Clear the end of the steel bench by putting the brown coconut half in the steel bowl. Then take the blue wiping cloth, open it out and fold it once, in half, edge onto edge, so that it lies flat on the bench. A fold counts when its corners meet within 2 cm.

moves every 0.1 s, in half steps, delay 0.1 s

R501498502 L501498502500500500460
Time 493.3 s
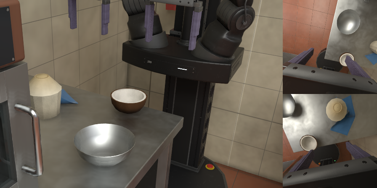C525 R459570516500600500410500544110e471484598 L520561459500600500410500544110e574486524

L500506510501500502460
L497520520501500504460
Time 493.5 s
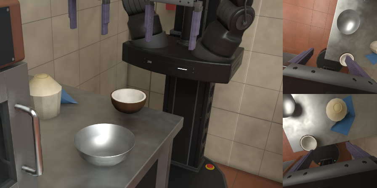C525 R459570516500600500410500544110e471484598 L520562459500600500410500544109e574486524

L495534534503500508460
L493548548505500511460
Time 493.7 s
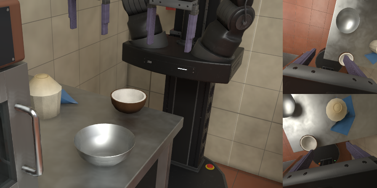C525 R459570516500600500410500544110e471484598 L520565462498600501410498544092e575486525

L490560557506500515465
L486566562507500517500
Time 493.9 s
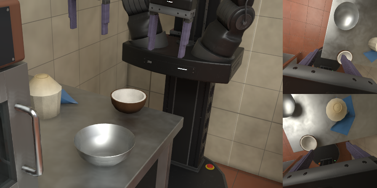C525 R459570517500600500410500544110e471484598 L519571467493600503410493544074e578485526

L486568565509500516500
L487570567509500516500
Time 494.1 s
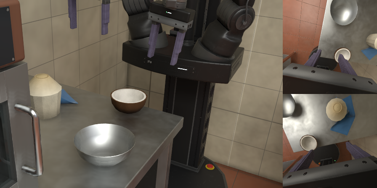C525 R459570517500600500410500544110e471484598 L517579474487599506411486543056e581484527

L487570564507500517500
L486568562507500517500
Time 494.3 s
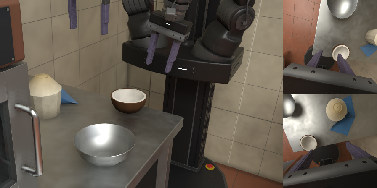C525 R459570517500600500410500544110e471484598 L515587481481598509412479543052e583484527

L486572555506500515500
L485576543504500509500
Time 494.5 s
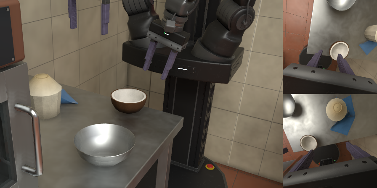C525 R459570517500600500410500544110e471484598 L513595488475596512413473542052e584484527

L487570529504500505500
L489558515
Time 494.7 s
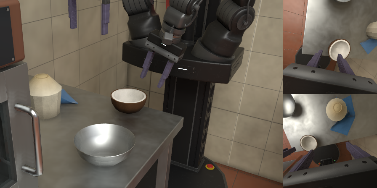C525 R459570516500600500410500544110e471484598 L511604492473595513414470542052e581485525

L493538508
L498514504498500501500
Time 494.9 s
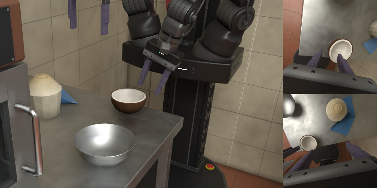C525 R459570516500600500410500544110e471484598 L510610493473595514414469541052e578486523

hold
hold
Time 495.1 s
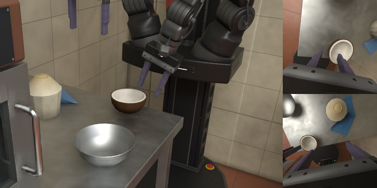C525 R459570516500600500410500544110e471484598 L510611494472595513414469542052e576487522

hold
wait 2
L501496502
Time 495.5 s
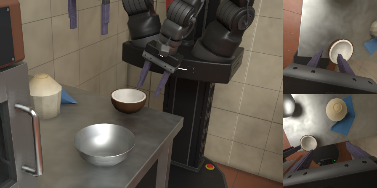C525 R459570517500600500410500544110e471484598 L510610493472595513414469542052e577487522

hold
hold
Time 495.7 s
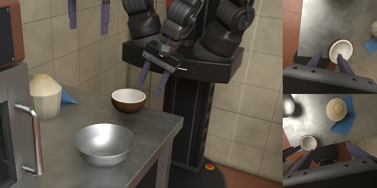C525 R459570517500600500410500544110e471484598 L510610494472595513414469542052e577487522

L501502502
L495520504
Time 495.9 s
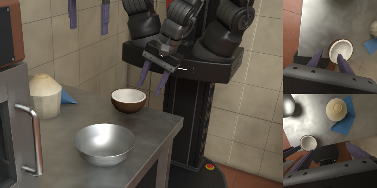C525 R459570517500600500410500544110e471484598 L510610494472595513414469542052e577487522

L490540507
L489548508
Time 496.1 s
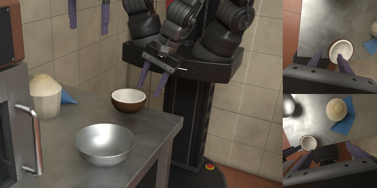C525 R459570517500600500410500544110e471484598 L509612494472595513415469542052e575487521

L489546508
L490538507
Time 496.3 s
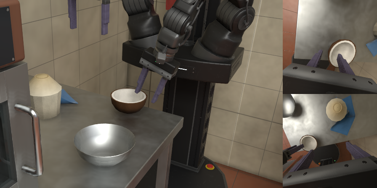C525 R459570516500600500410500544110e471484598 L508618494472595514414469542052e572489519

L492532506
L495518504
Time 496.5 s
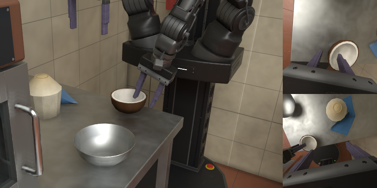C525 R459570516500600500410500544110e471484598 L507622495473595514414469542052e569491516

L500504503
hold
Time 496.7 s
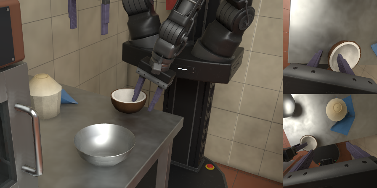C525 R459570516500600500410500544110e471484598 L506625496473595514414469542052e567492515

L501498502500500500460
L501498502500500500460
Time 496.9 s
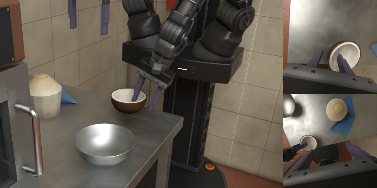C525 R459570517500600500410500544110e471484598 L506625496472595513414469542052e567492515

L501498502500500500460
L501498502500500500460
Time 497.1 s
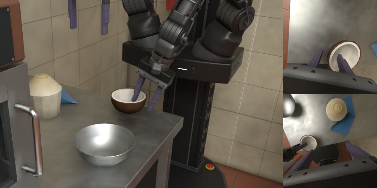C525 R459570517500600500410500544110e471484598 L506625496472595514414469542047e567492515

L501500502500500500462
hold
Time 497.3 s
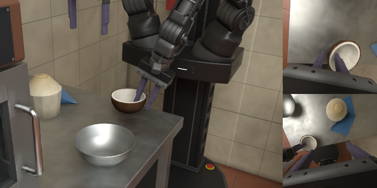C525 R459570517500600500410500544110e471484598 L506625496472595514414469542029e567492515

hold
L503498500
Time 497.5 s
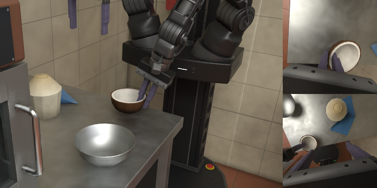C525 R459570517500600500410500544110e471484598 L506625496473595514414469542012e567492515

hold
hold
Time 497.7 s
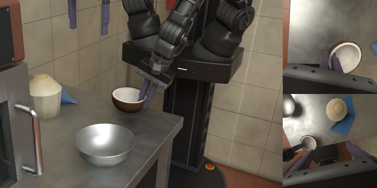C525 R459570516500600500410500544110e471484598 L506625496473595513414470542011e567493515

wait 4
L501496502
hold
hold
L499480496
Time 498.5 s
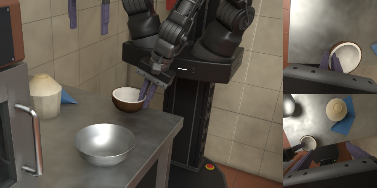C525 R459570517500600500410500544110e471484598 L506625496473595513414470542011e567492515

L499460488
L497438482e521480525
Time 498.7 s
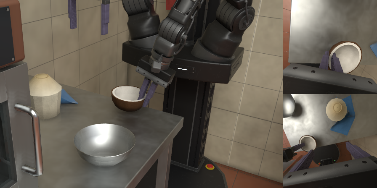C525 R459570516500600500410500544110e471484598 L506622495473595513414470542011e567492516

L495426474e522480526
L491426454
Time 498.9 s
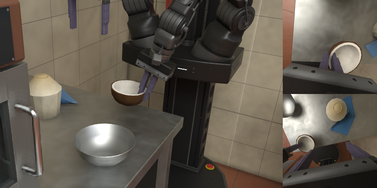C525 R459570517500600500410500544110e471484598 L505615492473595513414470542011e570490519

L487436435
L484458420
